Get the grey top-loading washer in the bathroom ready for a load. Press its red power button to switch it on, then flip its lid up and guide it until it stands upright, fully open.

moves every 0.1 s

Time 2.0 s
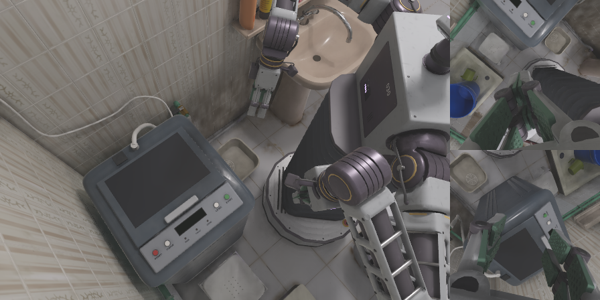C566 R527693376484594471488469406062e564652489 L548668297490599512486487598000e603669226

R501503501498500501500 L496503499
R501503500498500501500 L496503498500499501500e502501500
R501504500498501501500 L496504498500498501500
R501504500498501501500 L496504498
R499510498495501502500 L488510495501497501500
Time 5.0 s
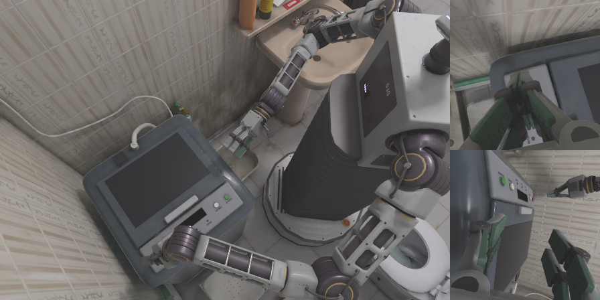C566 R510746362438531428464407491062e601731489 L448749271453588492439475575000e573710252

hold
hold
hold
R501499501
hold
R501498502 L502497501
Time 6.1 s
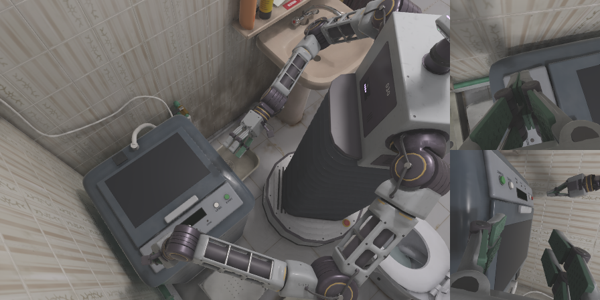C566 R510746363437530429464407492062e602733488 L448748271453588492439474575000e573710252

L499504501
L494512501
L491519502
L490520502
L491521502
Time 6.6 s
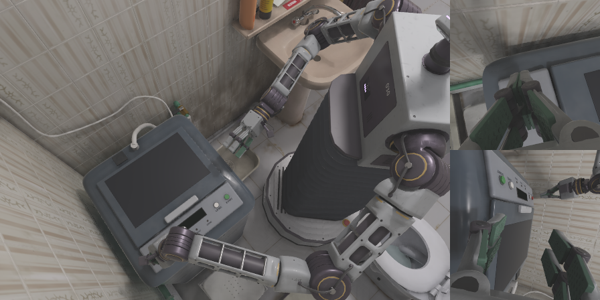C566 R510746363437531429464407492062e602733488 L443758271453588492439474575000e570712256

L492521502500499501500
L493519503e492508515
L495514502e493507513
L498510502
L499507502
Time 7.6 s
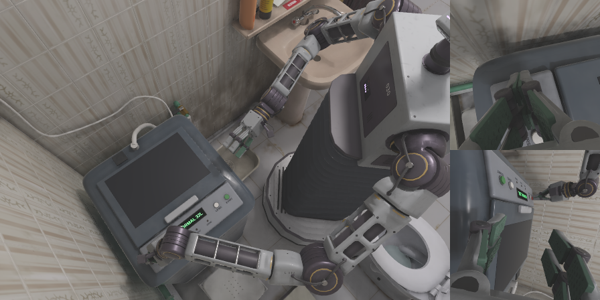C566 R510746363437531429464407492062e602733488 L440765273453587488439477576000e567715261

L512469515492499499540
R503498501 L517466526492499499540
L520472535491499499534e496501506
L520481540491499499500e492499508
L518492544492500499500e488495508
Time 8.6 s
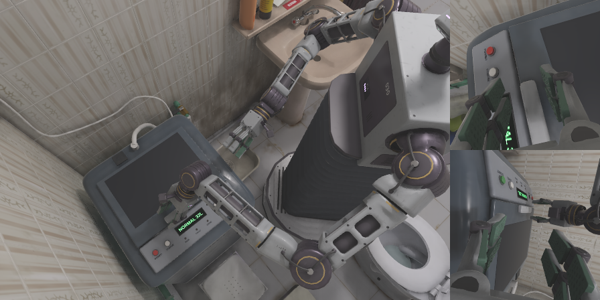C566 R510746363437530428464407492062e602733488 L455758306455582463437500577052e560708263

L504514506
L502511503
L502505501
hold
hold
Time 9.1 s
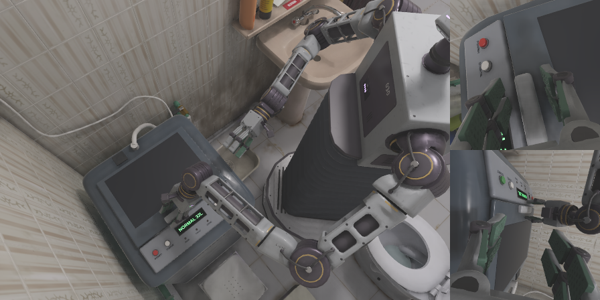C566 R510746363437530429464407492062e603733488 L455763307455582464437500578052e560709264

L501498501500500500460
L501499500500500500460
L501499500500500500460
L501499500500500500460
L501500501500500500473
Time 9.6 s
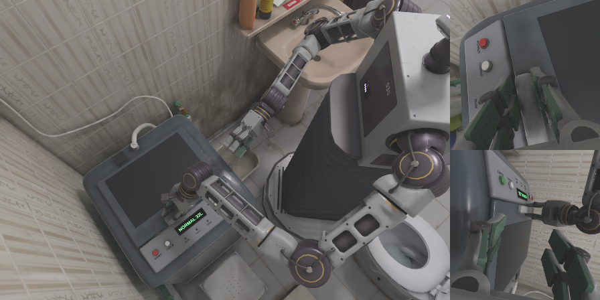C566 R510746363437530429464407492062e603733488 L455763307456582464437500578026e560709264

hold
hold
hold
R500498499496501501500e513514488 L500494501498500499500
R500498498493503503500e528528477 L500489502497500498500
R500498498492505503500e532529472 L500483503496499498500e489492507
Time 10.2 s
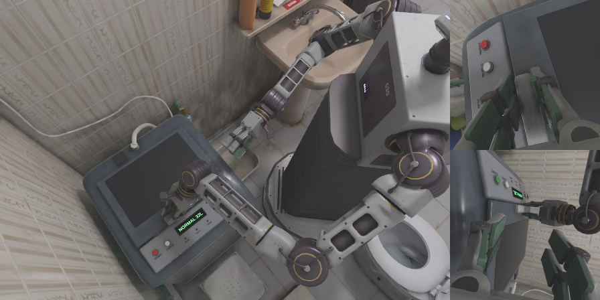C566 R510746362435524428466406499062e609739483 L455761307457582462438504578026e559709265

R498497498491506503500e534528466 L498474504494499496500e482483511
R497497498488507504500e536527459 L496466506491499494500e477480518
R495499497487508505500 L494461509490499492500e476483525
R491499494487508505500 L492458512489499492500
R488498491489507504500 L491459514489500492500
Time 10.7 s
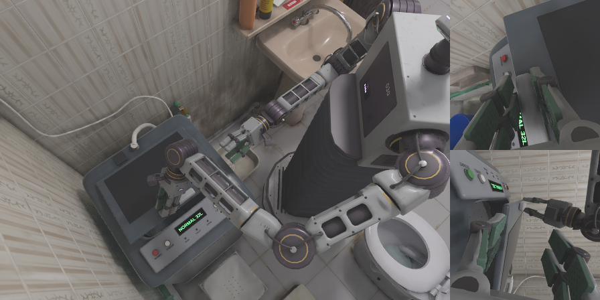C566 R506745359425504434474406524062e626751464 L452743310471579446440529574026e548699275

R484498487493505502500e504509458 L492465514491500493500e478477530
R479499484496503501500e491505463 L494474511494500496500e484478521
R474498480e480501467 L497485507
R475498480500500500460e477499472
R483498485500500500460e482499479 L500495503
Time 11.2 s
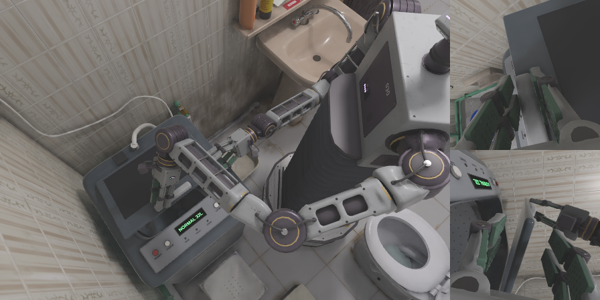C566 R493745349422500437476407529059e621754444 L450736313476576439442540571026e542691283

R491499492500500500460e489499487
R497498498500500500460
R500497501500500500464
hold
hold
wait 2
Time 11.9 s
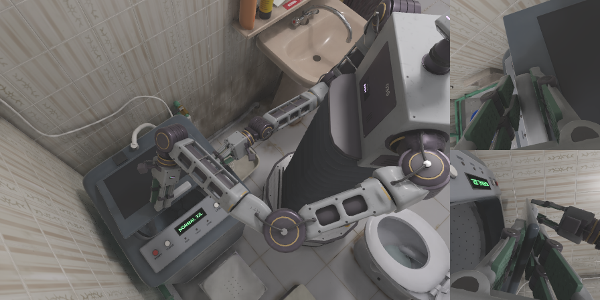C566 R491745347422500437476407529012e619754441 L450735313476576439442540571026e541691283

L500496503501500502524
Le497494502
L499494504
L500492503e498492501
L499485504503500503500e498487497
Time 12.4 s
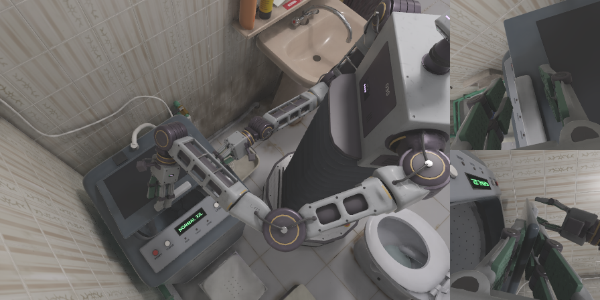C566 R491745347422500437476407529012e619754441 L449733314475576440441538572050e541688283

R501496503 L499477503506500505500e500483490
R500492504498500499500 L507472492510500507500
R499487506496500497500e500500493 L516470479511500509500
R496480508493500495500 L521473470512500510500
R493472512490500493500 L521478467512500509500e532503452
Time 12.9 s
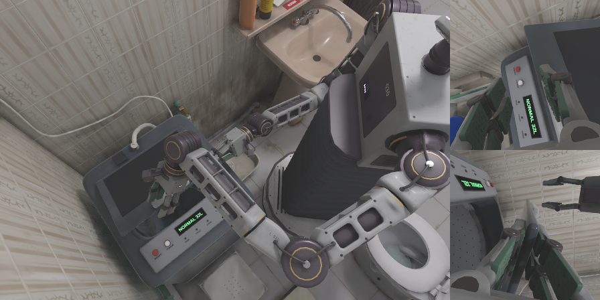C566 R490742349423501437472410533012e620754439 L454721307464581453438516577050e549682265

R491467516488501491500 L519483464512500509500e535507456
R488465518487501491500 L518489462511499509500e538503458
R487464520486501491500 L517493460510499508500e541498460
R484463524485501490500 L514496464508500507500
R482464526485501489500 L511499472506500505500
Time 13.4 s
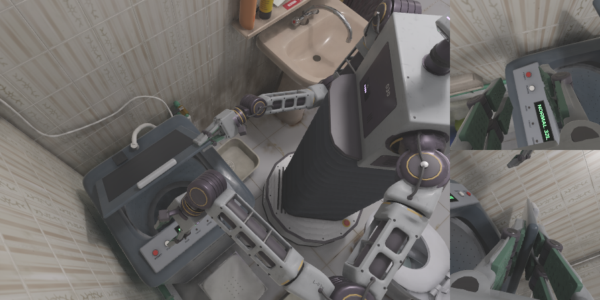C566 R482722359423501436454430555012e616753433 L463716284450581471437489577050e570682242

R480467528485501489500e480494494 L507499485
R479469530484501489500 L503498495501500501500
R477472532484501489500
R477475532485501490500
R476478533485501490500
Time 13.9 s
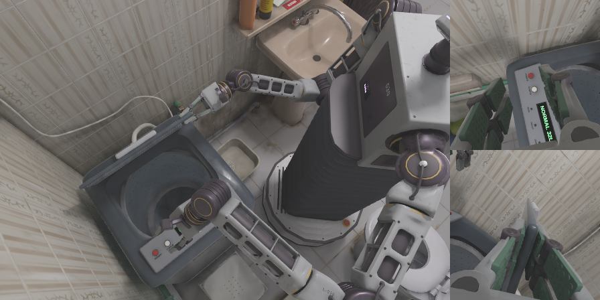C566 R470709374423501436442458570012e605749430 L464716282448581472438486577050e575681238

R475481534485501490500
R475484534485502489500
R474487535486502489500e476488498
R474490535486501489500e475487500
R474493535486501490500e475486503
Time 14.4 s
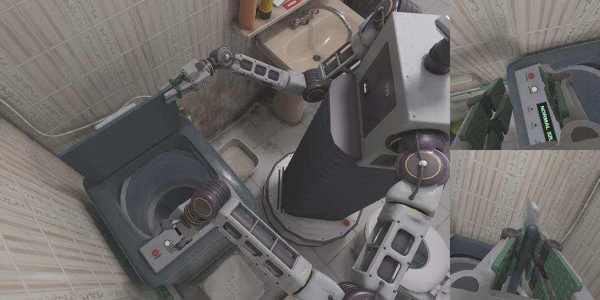C566 R453703395423500436436497577012e592743431 L464717282448581472438487577050e575681238

R476496532487501490500
R479498528489501492500
R486498519492501495500
R492498511496501497522
R497497504
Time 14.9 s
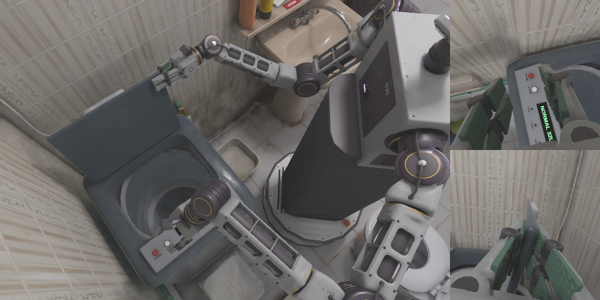C566 R444703406423500436437518576019e583738434 L464717281448581472437487577050e576681238

R501498501
hold
R502500502
hold
hold
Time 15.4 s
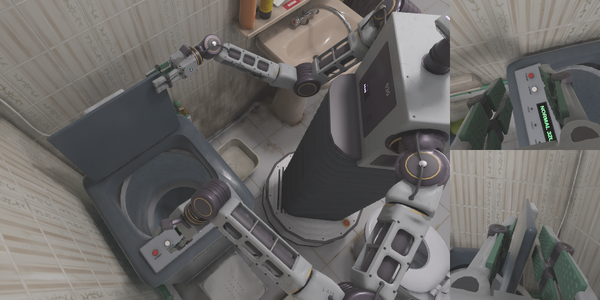C566 R444703406422500437438517576034e583738434 L464717282448581472438487577050e575681238

hold
hold
R502498500 L502498500
R503498500 L502498500
hold
hold
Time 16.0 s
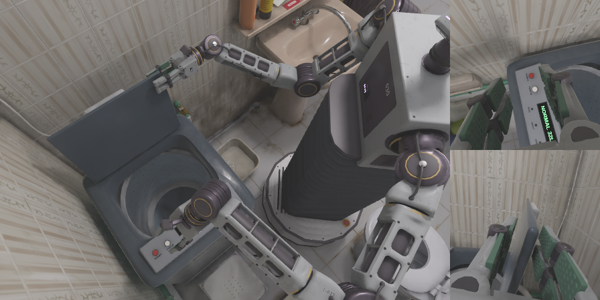C566 R445703405422500437438517576034e584738434 L464717281448581472438487577050e576681238

R501498501
hold
R508498505500500500522
R521498513
R533497520e520514504
R542495522e526516503
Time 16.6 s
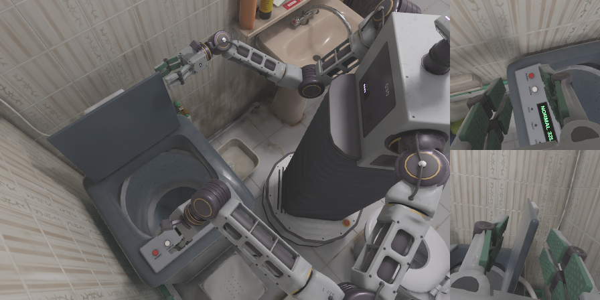C566 R452703410422500437438517577056e589742435 L464717281449581472438487577050e575681238

R547493516
R549491506
R546491496e530513495
R537490489e523509490
R524492487
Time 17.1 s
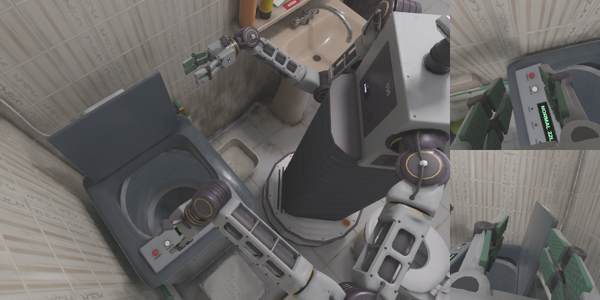C566 R476699412422500437438517577056e606750434 L464716281448581472438487577050e575681238

R511495493
hold
hold
hold
hold
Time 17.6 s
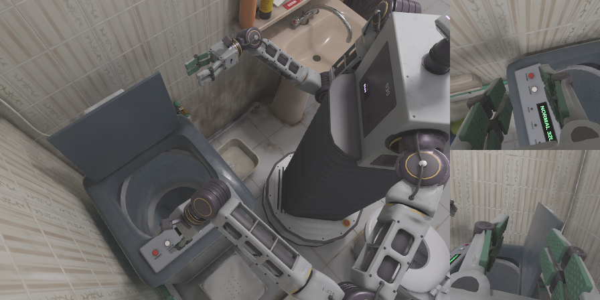C566 R478698411422500437438517577056e608751433 L464717282448581472438487577050e575681238

hold
hold
hold
hold
hold
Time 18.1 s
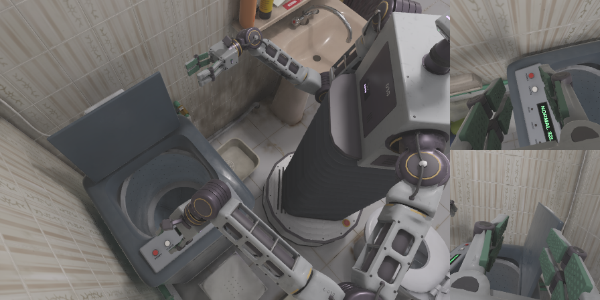C566 R479698410422500437438517576056e608751433 L464717281448581472438487577050e575681238

hold
hold
hold
hold
hold
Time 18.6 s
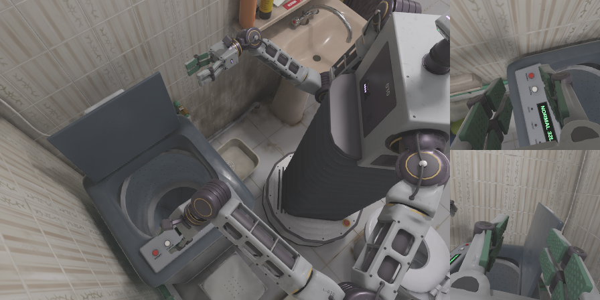C566 R479698410422500437438517576056e608751433 L464717281448581472438487577050e575681238

done
